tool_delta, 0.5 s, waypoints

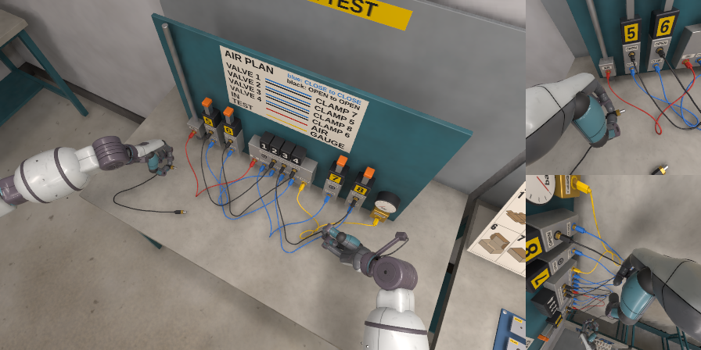R 151 974 327, -76 3 65, 2 100 -2, 8, tips 24 38 133, 26 78 135, 9 54 93. L -372 1045 591, 28 95 -17, -20 -12 -97, 0, tips 25 -45 133, 27 -72 136, 9 -56 79. Base. Camera 1949, -3 88 47, 100 3 0

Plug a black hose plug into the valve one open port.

R500500500500500500499t500500500i500500500m500500500 L601537500493511435501t501489494i502512493m500500500 B500500500
